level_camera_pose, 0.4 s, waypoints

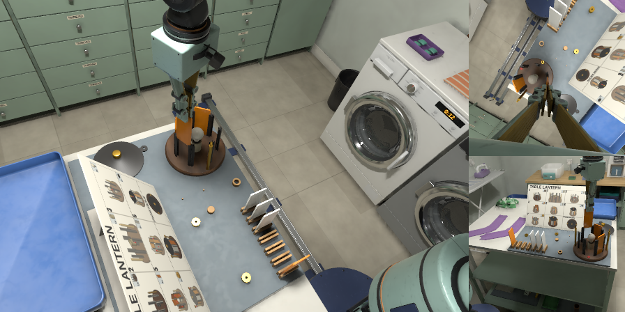R -39 607 542, 0 100 0, -58 0 -81, 2. Camera 1686, 12 82 56, 99 -15 0
R490652386500600500442500419002

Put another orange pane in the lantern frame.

R490668385500600500442500419000
